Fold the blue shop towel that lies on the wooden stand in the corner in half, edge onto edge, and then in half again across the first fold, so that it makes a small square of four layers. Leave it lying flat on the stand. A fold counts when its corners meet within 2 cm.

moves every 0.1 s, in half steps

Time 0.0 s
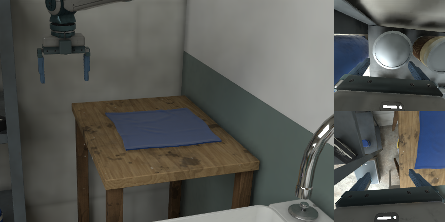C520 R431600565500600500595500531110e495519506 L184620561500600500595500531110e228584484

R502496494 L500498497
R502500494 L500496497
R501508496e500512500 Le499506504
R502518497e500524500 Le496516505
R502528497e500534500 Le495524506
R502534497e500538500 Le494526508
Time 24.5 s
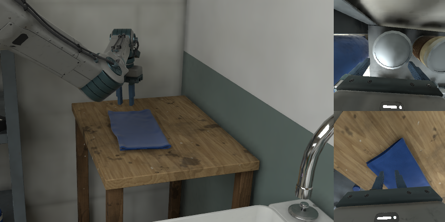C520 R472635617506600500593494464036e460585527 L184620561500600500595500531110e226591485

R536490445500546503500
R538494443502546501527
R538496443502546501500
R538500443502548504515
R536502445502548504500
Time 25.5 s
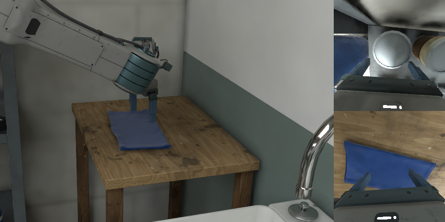C520 R487637596502600499550498413110e482573507 L184620561500600500595500531110e226591485

R518514469502546504500
R514514475500544503500
R509514484500540503500
R504510491502530501500
hold
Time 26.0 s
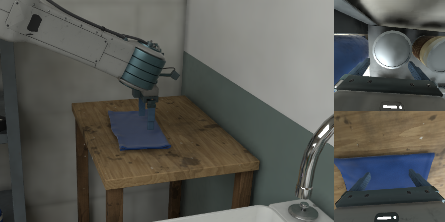C520 R489641593500600500524500403110e485570504 L184620561500600500595500531110e226591485

R499500494500508500500
hold
hold
hold
R492488511500500497478
R484480525498500493460
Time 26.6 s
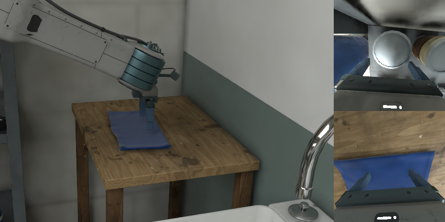C520 R489640594501600499522499402110e485570504 L184619561500600500595500531110e226591485

R471476548496500492460
R460478570494500491460
R448484589494500491466
R441490601496500489500
R438494606494500488500
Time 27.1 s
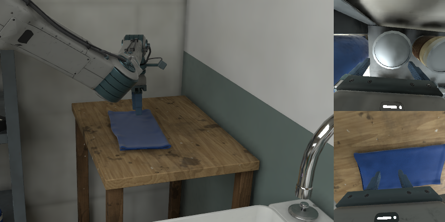C520 R480638610507600496521494402050e469582519 L184620561500600500595500531110e226591485

R439498604494498488500
R442502594493498490500
R451508578496498489500
R462512557497500490500
R476514535498500493500
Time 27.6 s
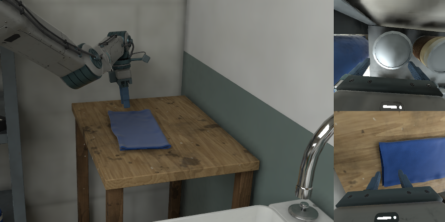C520 R470640627513599491521489403050e446582542 L184620561500600500595500531110e226591485

R487508518
hold
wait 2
R500498497
hold
hold
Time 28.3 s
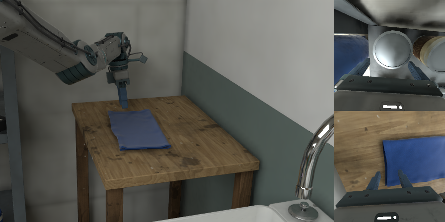C520 R469641629514599491521488403050e442581545 L184620561500600500595500531110e226591485

R499504494
R500514493499500504500
R500526490498500506500
R500530490498500509500
R498528489
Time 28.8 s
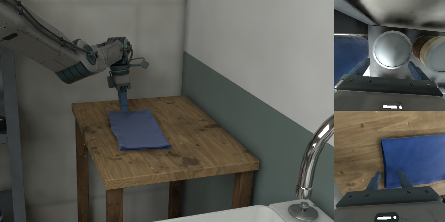C520 R469645628511599490521488403050e442580546 L184620561500600500595500531110e226591485

R500518487
R500510487500498500493
R502502487500500500500
R502498487500500500487
R501496488
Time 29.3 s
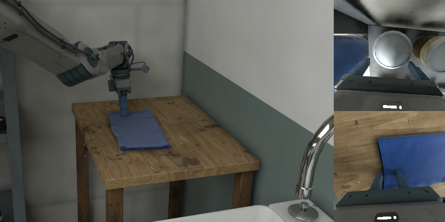C520 R470648626510599490522488403037e442582544 L184620561500600500595500531110e226591485

R500496490500500500494
R501500488
R501502488500500500494
R501504488
R501504488502500501493
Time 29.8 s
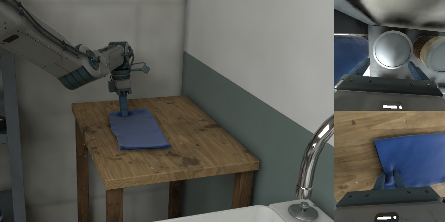C520 R470648625510599490522488403019e444583542 L184620561500600500595500531110e226591485

R501504488
R501504488500500500494
R501502488
R501504488500500500493
R501504488499500502493
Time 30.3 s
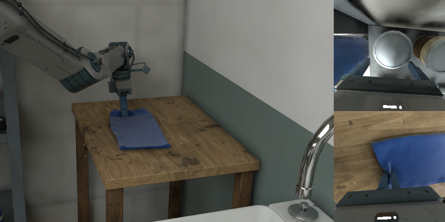C520 R470648623510599490522488403009e445584540 L184620561500600500595500531110e226591485

R503506490499500502495
R502504491
R502506494500500500500
hold
hold
R502494487
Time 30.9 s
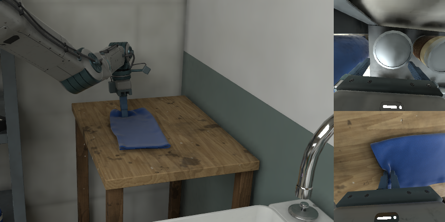C520 R470648622510599490522488403008e446585539 L184620561500600500595500531110e226591485

R504482478496500502500
R507462460493500502500
R510444447492500504500
R512430434492502504500
R515424424491502506500
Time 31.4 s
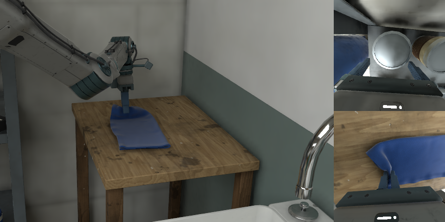C520 R472640615509599487522485404008e454586532 L184620561500600500595500531110e226591485

R518428413490502507500
R519436404488502506500
R521448398490500507500
R522462394491500506500
R525478391492502507500
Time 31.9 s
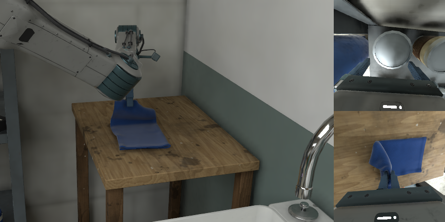C520 R476629597505598481522481404008e473579516 L184620561500600500595500531110e226591485

R523494390492502507500
R522514394494502508500
R519534402497502508500
R515552421501502508500
R511560438505502506500
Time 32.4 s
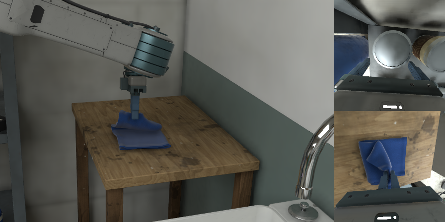C520 R481633577500598479522479405008e491560500 L184619561500600500595500531110e226591485

R506554459506500505500
R504540475506500505500
R501522486
hold
hold
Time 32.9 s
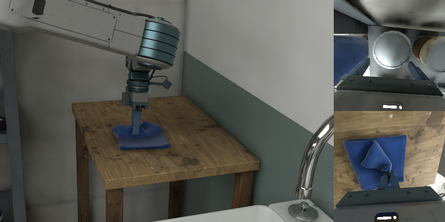C520 R481642572497598482522484404008e494556497 L184619561500600500595500531110e226591485

hold
hold
R500498497500500500522
hold
hold
hold
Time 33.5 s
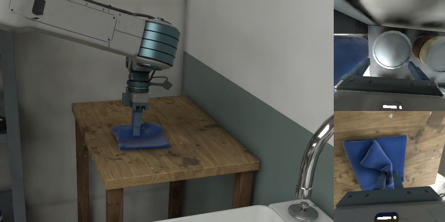C520 R482642572497598483522484404029e493556496 L184620561500600500595500531110e226591485

hold
hold
R500494490497500498500
R503492480494500495500
R506490465487498490500
R510490453482498487500
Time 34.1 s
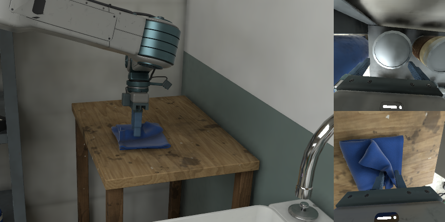C520 R482641569499598479522480405030e494555496 L184620561500600500595500531110e226591485

R510490443479498484500
R511490438478498483500
R511490438476498485500
R512490444478498486500
R512486461481500488496
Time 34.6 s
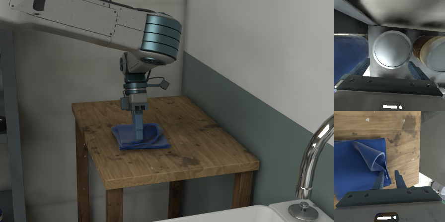C520 R485640558510593464521463409030e495553496 L184620561500600500595500531110e226591485

R508478493489500494500
R514470525498500503488
R528464549506502509500
R548468556512502514485
R568476553520502517500
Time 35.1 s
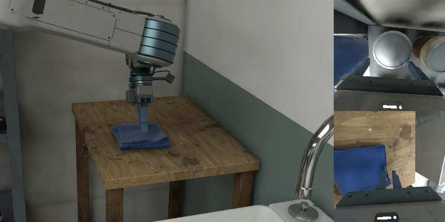C520 R489635563508592463521462410015e494555498 L184620561500600500595500531110e226591485

R572490541524502518500
R565502524525502516500
R546508509520502513500
R526510499517502508500
R511508496
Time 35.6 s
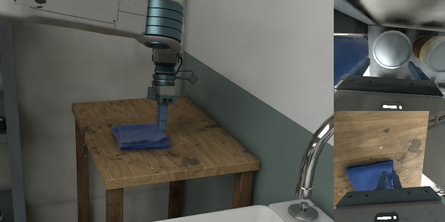C520 R501636568497597477523478405015e496544499 L184619561500600500595500531110e226591485

hold
hold
hold
hold
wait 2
R499494494
